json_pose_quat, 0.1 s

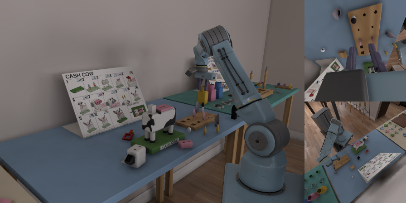R 352 -473 166, -1 0 -100, -91 41 1, 30. Base. Camera 191 893 461, 29 -92 -27, -95 -31 2
{"arm": {"position": [0.352, -0.473, 0.166], "rotation": [0.002, 0.544, -0.839, -0.003], "gripper": 0.030}, "base": [0.000, 0.000, 0.000]}

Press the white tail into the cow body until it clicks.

{"arm": {"position": [0.343, -0.501, 0.122], "rotation": [0.002, 0.544, -0.839, -0.001]}}
